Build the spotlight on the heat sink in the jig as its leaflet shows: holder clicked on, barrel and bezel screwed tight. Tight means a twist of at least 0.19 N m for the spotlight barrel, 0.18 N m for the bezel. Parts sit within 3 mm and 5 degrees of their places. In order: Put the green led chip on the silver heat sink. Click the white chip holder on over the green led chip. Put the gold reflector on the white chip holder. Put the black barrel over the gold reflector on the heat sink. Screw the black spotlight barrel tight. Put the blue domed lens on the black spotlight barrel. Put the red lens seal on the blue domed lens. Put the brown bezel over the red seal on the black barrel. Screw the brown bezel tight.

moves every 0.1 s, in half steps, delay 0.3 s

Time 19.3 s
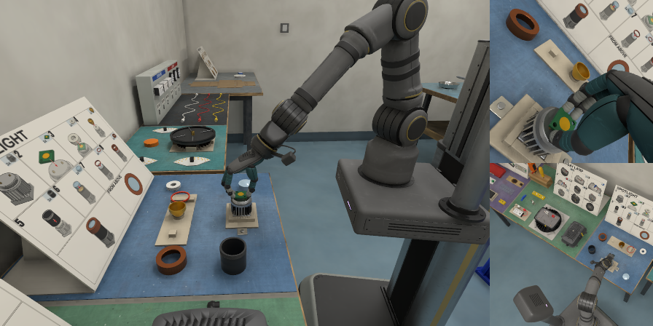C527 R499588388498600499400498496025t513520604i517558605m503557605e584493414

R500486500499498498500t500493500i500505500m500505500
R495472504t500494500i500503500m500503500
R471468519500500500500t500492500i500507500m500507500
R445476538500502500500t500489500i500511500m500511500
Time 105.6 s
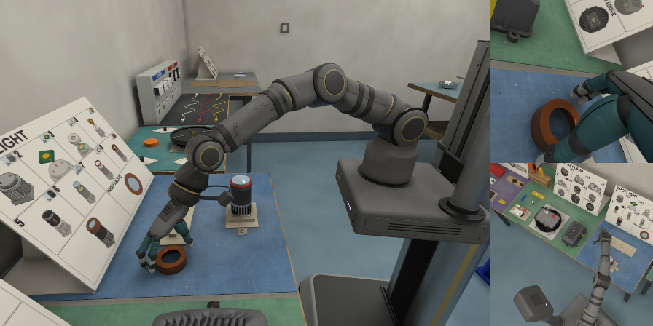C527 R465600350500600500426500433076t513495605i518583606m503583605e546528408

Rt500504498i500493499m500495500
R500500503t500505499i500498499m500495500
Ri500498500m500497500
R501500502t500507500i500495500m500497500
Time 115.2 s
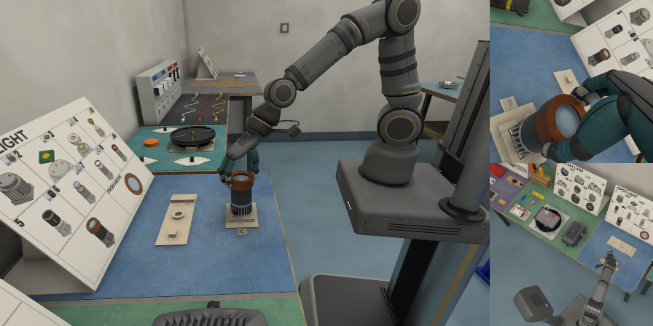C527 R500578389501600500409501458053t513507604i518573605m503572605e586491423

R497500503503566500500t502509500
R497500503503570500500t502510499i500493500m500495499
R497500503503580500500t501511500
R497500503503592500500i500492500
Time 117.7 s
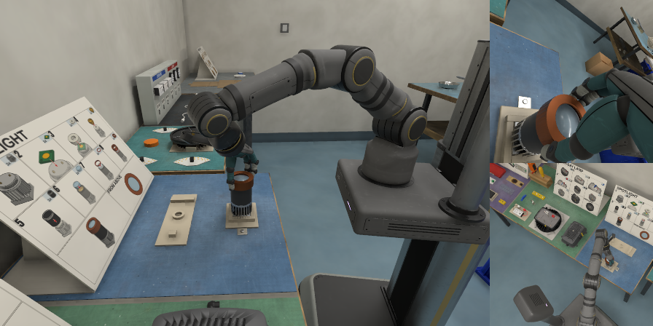C527 R499578389499600500554500584056t513504605i518573605m503573606e556517399

R500498500500364500500
R500498500500364500500
R502498499500366500500
R502498499500366500500
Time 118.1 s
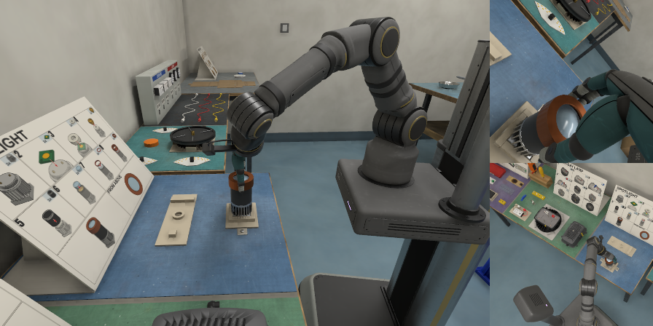C527 R499578389500600499472501596069t513498605i518580606m503580606e570501404

R503498500500366500500
R503498500498378501500
R501496502498400501500
R500496503498418501500
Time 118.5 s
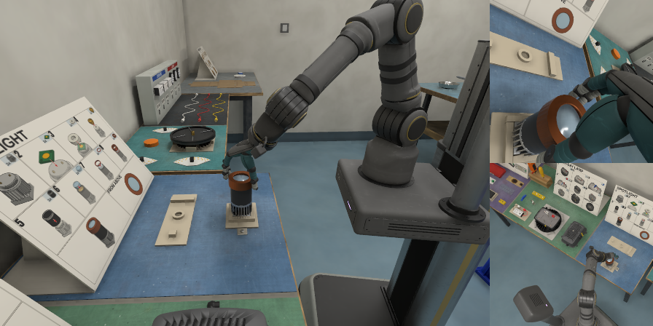C527 R500578388501600500410501544072t513497605i518581606m503581606e583493413

R497496503498428501500
R497498505498430501500
R495498504498432501500
R497498503500432500500e477506548
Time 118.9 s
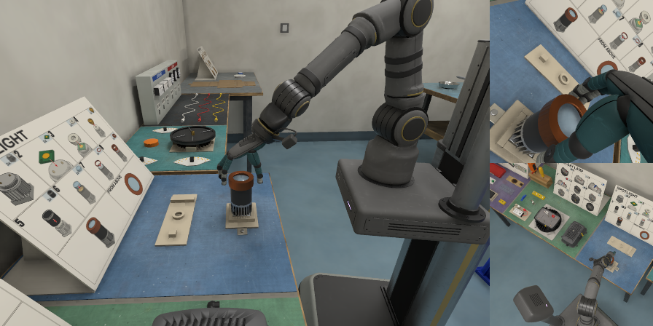C527 R500578388501600500400501495072t513497605i518581606m503581606e588491417

R498498501499430498500
R498498501499412498500
R498496501497390500500
R498496501497372500500
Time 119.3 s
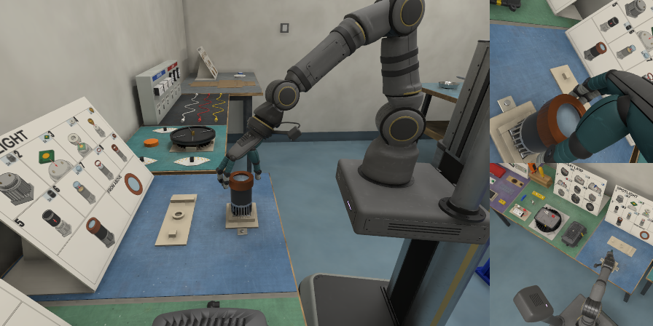C527 R500578389501600501411501455072t513497605i518581606m503581606e587491422

R500496503497366500500
R501498504497364500500
R499500506499364498500
R501502507502366499500
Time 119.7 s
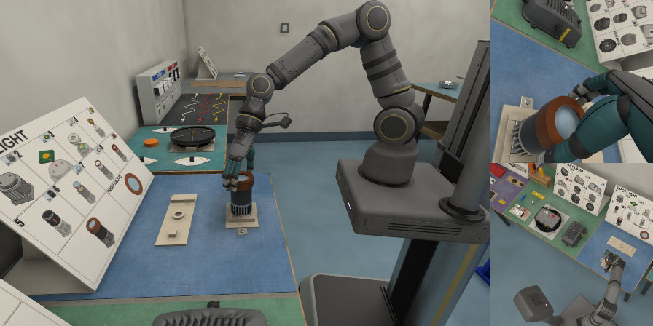C527 R500577389500600501457501410072t513497605i518581606m503581606e577497437

R499504506502366499500
R499504506502366499500
R499504506503366497500
R501502504504388499500
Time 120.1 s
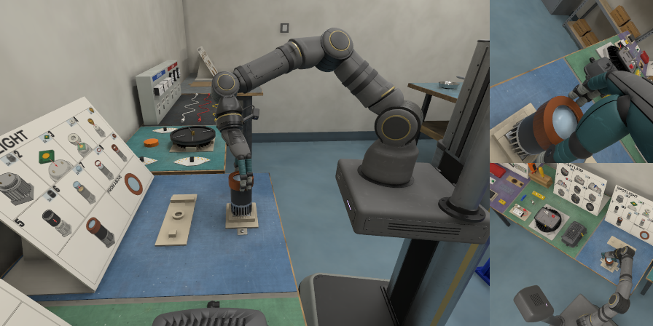C527 R500577389499600500536500407072t513497605i518581606m503581606e560512444

R501502502504418499500t500501500i500499500m500499500
R501500502504452499500t500506500i500493500m500495500
Rt500510500i500491500
R501500502i500496500m500495500
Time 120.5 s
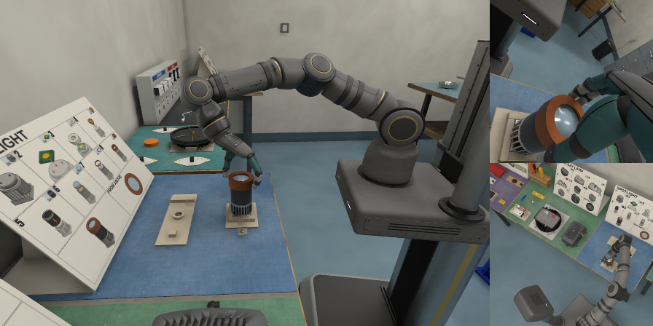C527 R499577389499600499590500456072t513497605i518581606m503581606e547525432

Rt500503500i500496500m500495500
Ri500499500m500499500
Rt500512500i499491500m500497500
Rt501525497i499485499m500494499
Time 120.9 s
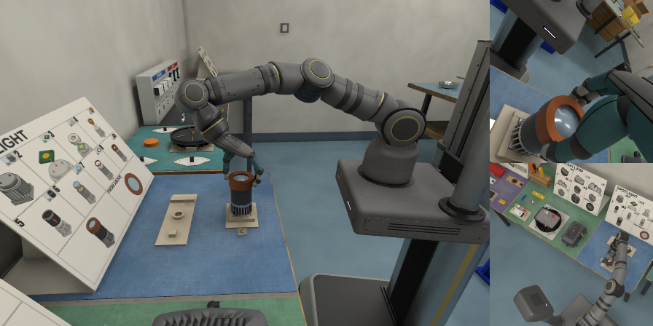C527 R500577390500600501595501470057t513505605i518574606m503576606e545528427

R501500502500502500500t502531495i499481498m500491499
R501500502500534500500t502528495
R502500499500578500500t501526495m500491498
R501498502500612500500t501522497i500484498m500492499
R501498502498626501500t501517498i500487499m500494499
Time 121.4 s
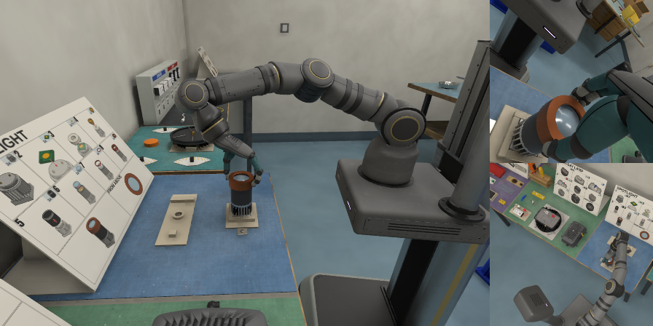C527 R500577390500600501595501469052t513508605i518572606m503573605e545528427

R500498500498630501500t501513499i499490500m500496500
R500498500497632500500t500509500i499493500m500498500
R500498500497632500500t500507500i499494500
R500500500498630501500
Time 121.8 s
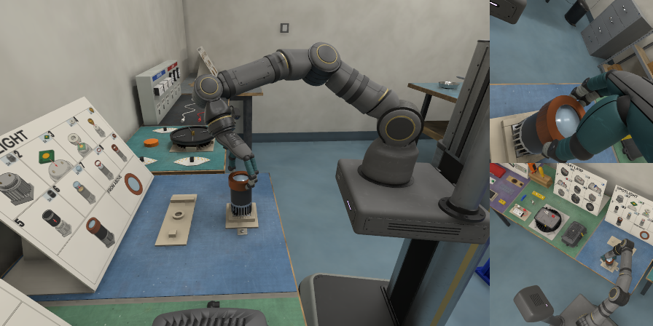C527 R500577389500600502557502418053t513507605i519572605m503573605e551520438

R500500500498622501500t501512499i499492499m500497499
R498500501500614500500t502519498i499488499m500495499
R497500503500600500500t502520498
R497498503500586500500t501517498i500489499
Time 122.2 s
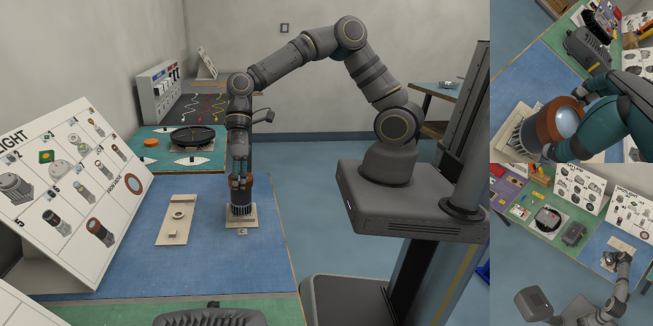C527 R500577389501600501482501402054t512506605i518572606m503573605e567505443

R498498501498576501500t501513499i500491500
R498500501501570502500t501511500i500492500m500497500
R498500501501566502500t500509500i499493500
R498498501500564500500t500508500i499494500m500498500
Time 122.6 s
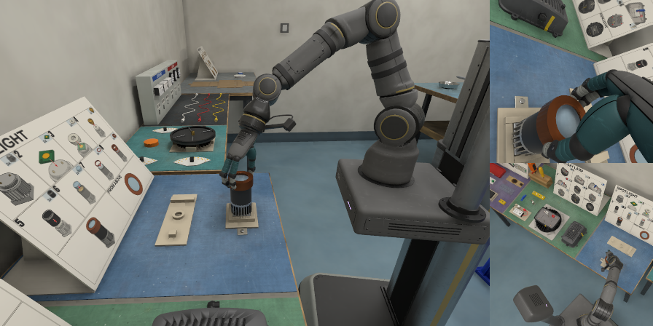C527 R500577389501600500429501429053t513507605i518572605m503573605e580494433

R498498501500564500500t500510500i499493500
R498500501500566500500t500512499i499492500m500497500
R498500501500566500500t500513499i499491500
R497498503498568501500m501496500
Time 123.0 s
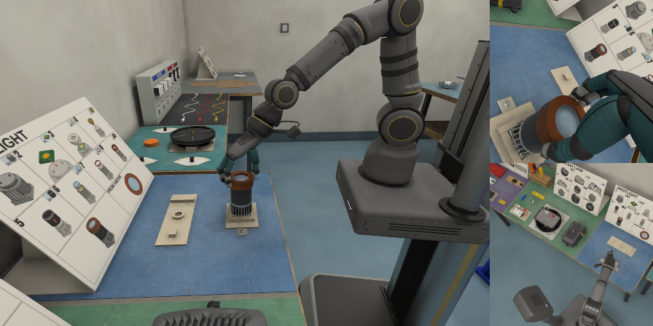C527 R500577389501600500405501467054t513506605i518572605m503573605e587491421

R497498503500570503500
R497500503501574502500t501511499
R497500503501584502500
R497500503500596500500t501510500i499492500
